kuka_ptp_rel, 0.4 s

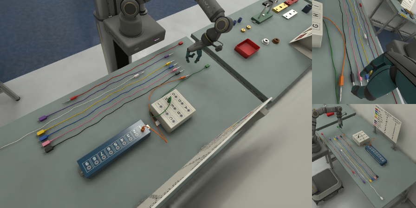R joints -56 52 -57 76 18 91 140, 481 96 130, 19 1 -98, -71 -69 -14, 13, tips 13 21 104, 13 57 105, 5 37 63. Torso joints 578. Base. Camera 802 -475 747, -33 37 -87, 62 78 10

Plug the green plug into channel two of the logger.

PTP_REL {A1 10.85, A2 6.91, A3 6.98, A4 -13.27, A5 10.70, A6 12.67, A7 5.70}
GRIP(13.8)
SET_index({index_x 0.1, index_y 1.2, index_z 0.1})
